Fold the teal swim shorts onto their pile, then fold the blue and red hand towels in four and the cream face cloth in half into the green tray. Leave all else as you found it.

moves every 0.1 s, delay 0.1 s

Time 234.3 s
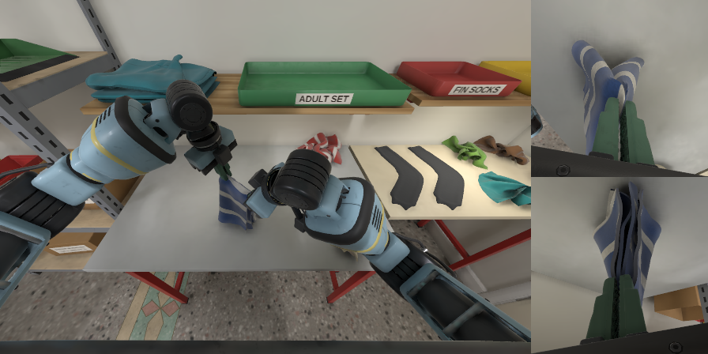C546 R495587323459577548444521420004e574594281 L475585336514598516556479580004e405559292 E500546

R511476510507486496500 L506475498507486497500e498485502
R510475510507486497500 L506474499507486496500e496478502
R509474509509489496500 L505473500508489495500e496482501
R509472509510491494500 L506472500510492494500e496489500
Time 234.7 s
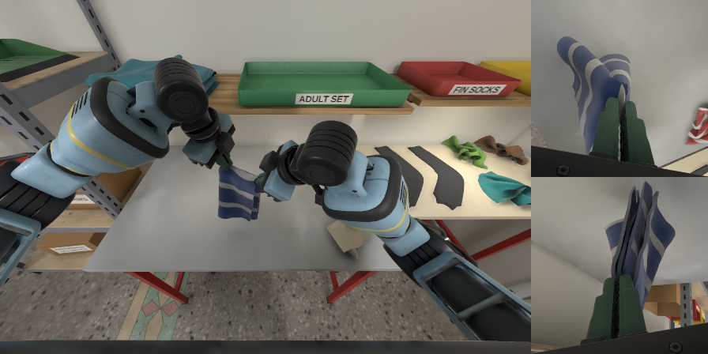C546 R500577327453574548463532413003e581587285 L478574336514595529537468587004e405553293 E500546

R508470510511494493500 L505471501512494492500
R508469511513496492500 L505469503513495491500
R507468511514497492500 L505469504513496491500
R507467510513497492500 L505469504513497492500
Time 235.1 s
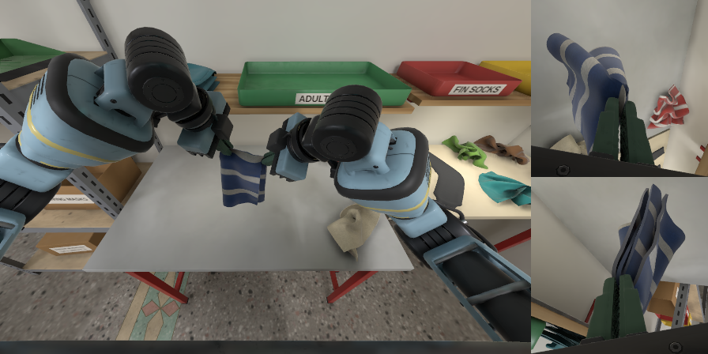C546 R504563331455570555476550417003e583578290 L480561336520586546524450583004e403548292 E500546

R507466511512497492500 L505469505513497492500
R506465511513497492500 L505468506514497492500
R505465511513497492500 L505468506513497492500
R505465510513497492500 L504467506513497491500
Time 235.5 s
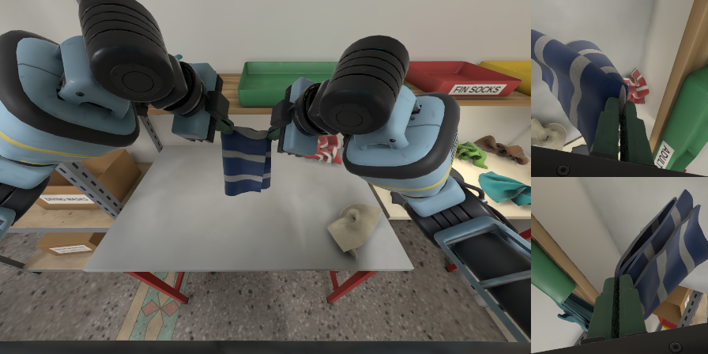C546 R507549336461564566487567427003e584566295 L482547338527573563513432573004e401546292 E500546

R504465509512497493500 L503467505513497492500
R503466509512497493500 L502468505513497493500
R502467508512498496500 L502468505512499495500
R502467507511499498500 L502469505511500498500
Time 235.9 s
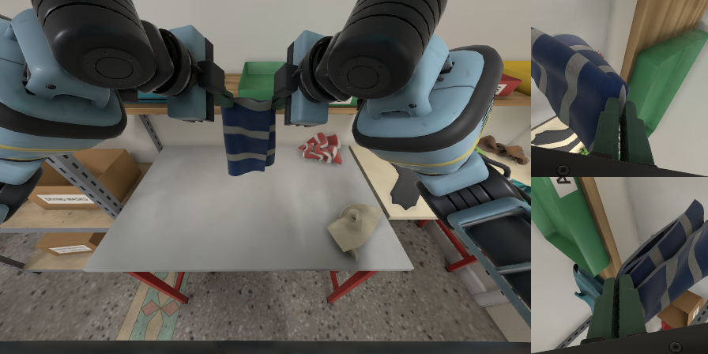C546 R508533340464555576498581441003e585555297 L484533340532556576502419559004e401543292 E500546

R502467507511500500500 L502468505511500499500
R501468507511500500500 L502468506511500499500
R501469506510500500500 L501469506510500500500e507493503
R501470505510500500500 L501470505510500500500e506491502
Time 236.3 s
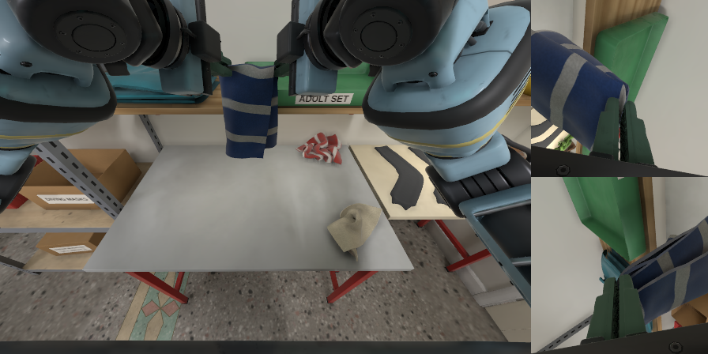C546 R509519343464542583500589455003e585548298 L485519343533543584500411545004e402539292 E500546

R501470505510500500500 L501470505510499500500
R501471505509500500500 L501470505510500500500
R500471505509500500500 L501471505510500500500
R500472505509500500500 L500472505509500500500
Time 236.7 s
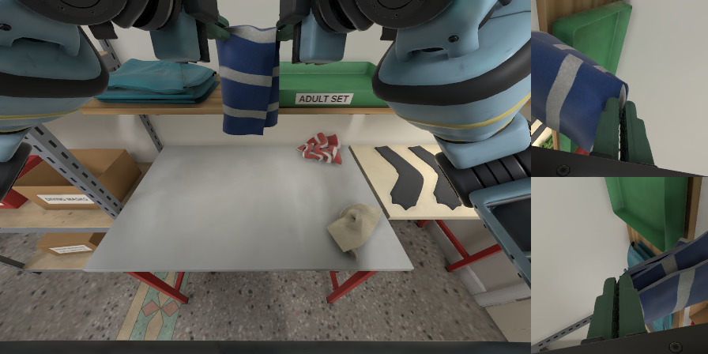C546 R510506345464530588500595468003e585542299 L485506345533531589500405532004e404535293 E500546

R500474504508500500500 L500473505509500500500
R501474504508500500500 L500473505509500500500
R500475503508499500500 L500474505508500500500
R500477503507500500500 L500477504507500500500
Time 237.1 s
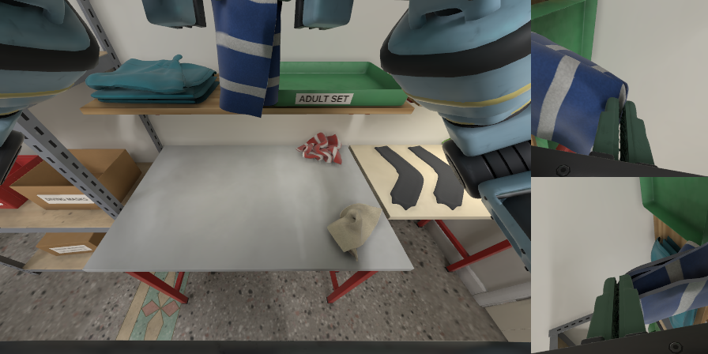C546 R510494347465519592500598480003e584537299 L485494347533519593500402520004e406531293 E500546

R500486502504500500500 L500486502
R500496500502500500500 L500495500502500500500
R500500500 L500499500
hold
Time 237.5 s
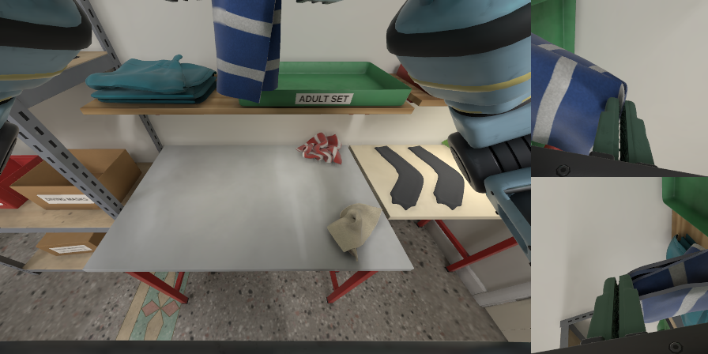C546 R510488348464513593500599486003e584535299 L485488348533513594500401514004e407528293 E500546

hold
hold
hold
hold
